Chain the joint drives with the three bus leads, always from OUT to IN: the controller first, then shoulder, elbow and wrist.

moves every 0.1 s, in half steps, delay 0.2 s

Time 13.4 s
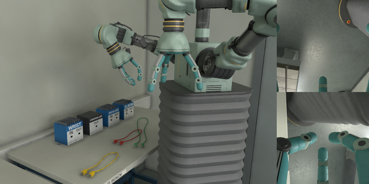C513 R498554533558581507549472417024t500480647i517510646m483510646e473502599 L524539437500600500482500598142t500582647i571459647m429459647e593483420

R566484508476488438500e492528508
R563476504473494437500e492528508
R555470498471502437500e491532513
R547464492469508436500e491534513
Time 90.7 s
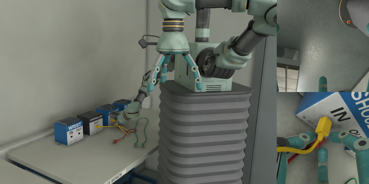C513 R466652673452553570557458571027t500477647i518510647m482511647e526576677 L524539437500600500482500598142t500582647i571459647m429459647e592483421

hold
Rt500501499
R499500504500508500500t500501499
R498504509500516500500
R497508511500520500500
R499510511502518499500
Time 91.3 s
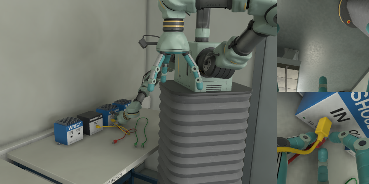C513 R466652673453553570557458570026t500479646i518510647m482511647e526576676 L524539437500600500482500598142t500582647i571459647m429459647e592483421

R500510508500512500500e486510485
R501508504
Rt500500501
hold
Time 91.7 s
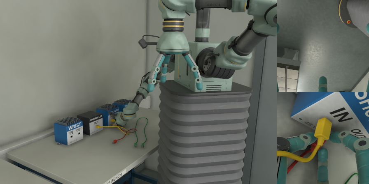C513 R465654675461553575564458564026t500479646i518510647m482511647e524579674 L524539437500600500482500598142t500582647i571459647m429459647e592483421

R502500501
hold
hold
hold
hold
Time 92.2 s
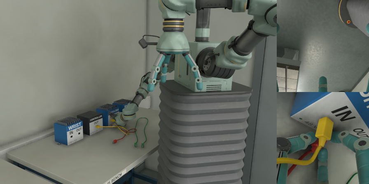C513 R465654675461553575565458563026t500479647i518510647m482511647e523579673 L524539437500600500482500598142t500582647i571459647m429459647e592483420

R502500499t500506500i496497500m504497500
hold
R502502499t500506500i495497500m505497500
Rt500506500i495498500m505497500
Rt500501500i495498500m501500500
R501500502t500500499i495497500
